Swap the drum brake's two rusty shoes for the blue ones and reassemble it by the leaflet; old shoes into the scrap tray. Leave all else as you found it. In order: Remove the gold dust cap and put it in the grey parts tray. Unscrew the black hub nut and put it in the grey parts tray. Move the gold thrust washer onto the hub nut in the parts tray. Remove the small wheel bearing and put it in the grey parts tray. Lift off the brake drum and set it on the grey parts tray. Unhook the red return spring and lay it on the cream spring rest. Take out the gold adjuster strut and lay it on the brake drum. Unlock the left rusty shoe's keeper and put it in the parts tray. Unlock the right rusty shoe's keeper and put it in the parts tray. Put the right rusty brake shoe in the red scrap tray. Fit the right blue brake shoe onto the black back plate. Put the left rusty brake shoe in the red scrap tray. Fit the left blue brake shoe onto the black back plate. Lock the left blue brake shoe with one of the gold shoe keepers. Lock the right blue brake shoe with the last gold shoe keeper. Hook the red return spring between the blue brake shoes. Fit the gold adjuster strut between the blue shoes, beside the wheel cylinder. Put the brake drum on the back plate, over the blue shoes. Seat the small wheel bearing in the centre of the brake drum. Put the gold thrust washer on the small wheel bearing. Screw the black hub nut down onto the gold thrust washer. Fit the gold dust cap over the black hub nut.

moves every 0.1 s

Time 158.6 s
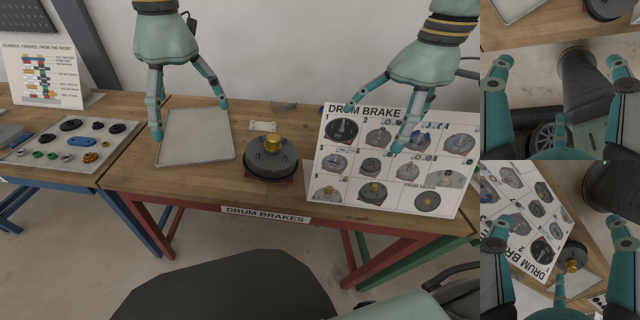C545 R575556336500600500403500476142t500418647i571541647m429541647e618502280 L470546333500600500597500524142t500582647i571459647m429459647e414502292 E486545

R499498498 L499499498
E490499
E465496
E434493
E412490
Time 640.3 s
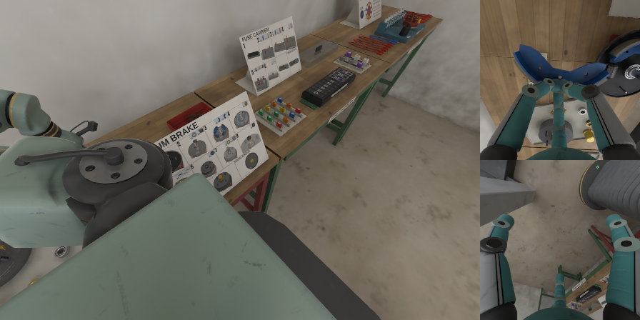C554 R629553214499600501433499575142t500418647i571541647m429541647e598499153 L376626340503600506597498476000t500504646i503499645m489490645e373534277 E548554

hold
hold
hold
hold
hold
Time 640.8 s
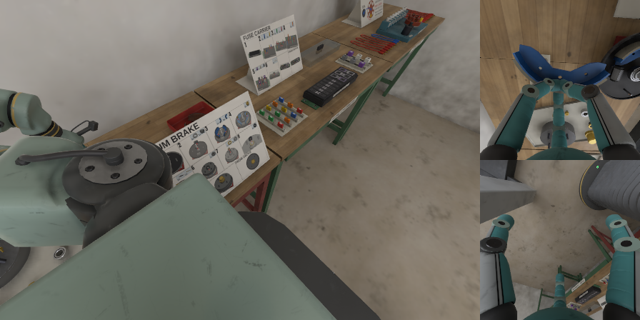C554 R629552214500600499433501575142t500418647i571541647m429541647e601498148 L377629339504600504597497476000t500504646i503499645m489490645e376534273 E548554

hold
hold
hold
hold
hold
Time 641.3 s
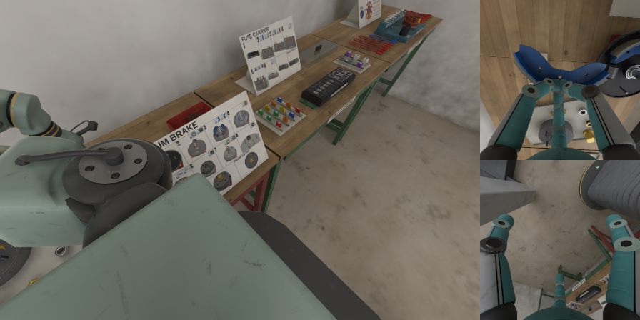C554 R629552214500600500433500575142t500418647i571541647m429541647e599498151 L376627339504600505597497476000t500504646i503499645m489490645e374534275 E548554

hold
hold
L501497499
L503497500 B500499502
L504498502500501500500 B499499504
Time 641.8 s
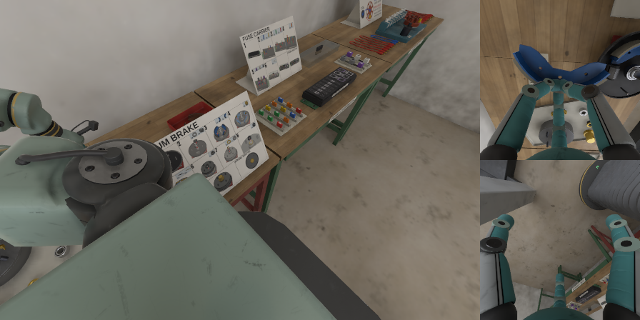C554 R629552214500600500433500575142t500418647i571541647m429541647e599498150 L377627340504600505597497476000t500504646i503499645m489490645e375534276 E548554

L505498503 B499500505
L505498505500502500500 B499501505
L506499506 B500501507
L508499508500502500500 B499500508
L510499509500502500500 B499500509
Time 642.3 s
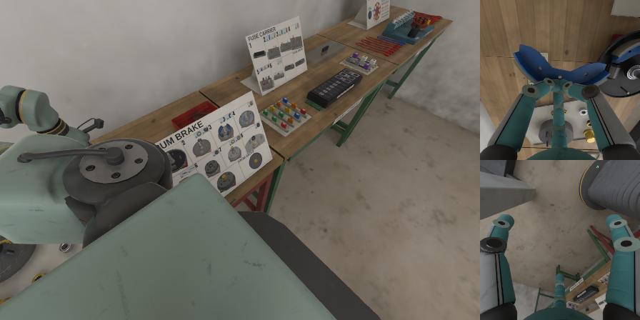C554 R629552214500600500433500575142t500418647i571541647m429541647e600498150 L379628342504600504597497474000t500504646i503499645m489490645e375534278 E548554

L511498509501502500500 B499500510
L512498509501503500500 B499501512
L514498511 B498501513
L515498512500503500500 B498501514
L516499513500504499500e501504515 B498500514
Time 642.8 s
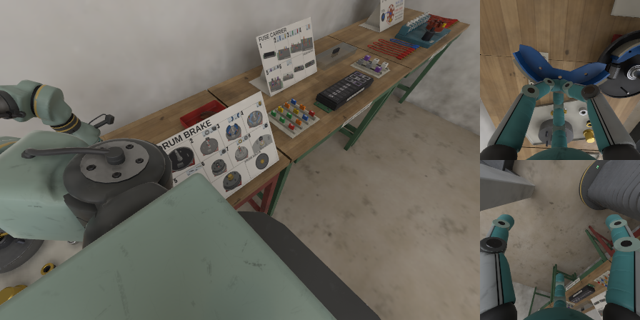C554 R629552214500600500433500575142t500418647i571541647m429541647e599498150 L386627348504600505595498470000t500504646i503499645m489490645e375534284 E548554

L517498514500504499500e501504515 B498500515
L519498515500504500500e501504517 B498501517
L520497515500504500500 B498501518
L521498515500504500500 B498501518
L522499516500505500500 B498501519
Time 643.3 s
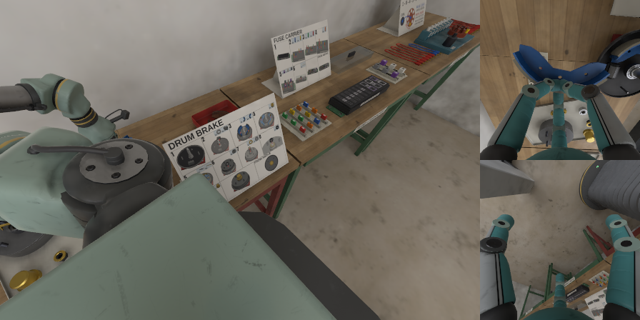C554 R629553214500600500433500575142t500418647i571541647m429541647e599499149 L394628355505600504593497464000t500504646i503499645m489490645e376536292 E548554

L524499516501505500500 B498501520
L525498517501505500500 B498501521
L526498516501505500500e505505522 B498501522
L527498516500505500500e506506524 B497501523
L528498517500506499500e507506524 B497501523
